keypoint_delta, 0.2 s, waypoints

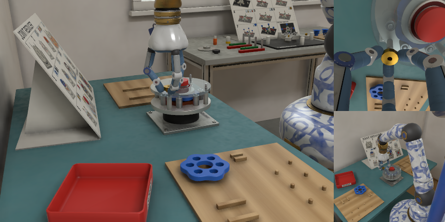R -2 248 809, -1 100 0, 99 1 -11, 20, tips 0 -18 147, 12 14 146, -15 7 146. Base. Camera 361, -1 36 93, 100 3 0

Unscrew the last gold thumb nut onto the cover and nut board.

R499496503516501497487501501t500515493i491476490m519500492 B500500500
